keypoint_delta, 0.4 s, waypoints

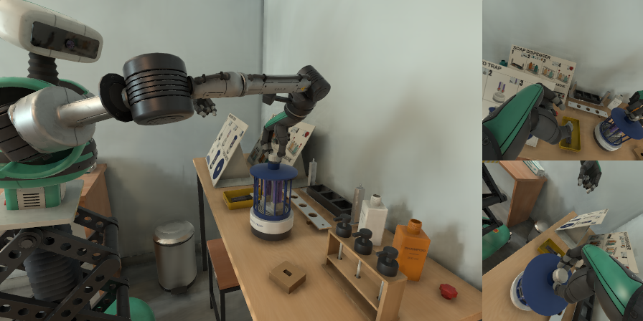R 93 202 653, 0 100 1, -47 -1 88, 26, tips 15 28 124, 23 69 125, 6 69 125, -10 40 66, -21 39 59. L -119 117 909, 51 64 -58, -75 0 -67, 17, tips 15 -25 124, 16 -69 125, 7 -43 74, -10 -40 66, -22 -39 60. Camera 442, 0 31 95, 100 0 0

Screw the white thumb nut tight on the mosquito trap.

R500500499468499513532500486t501511497i499493499m499493498r500500495l501501496 L499499498497500498504500504t500499500i500500500m499500500r500500499l500501499
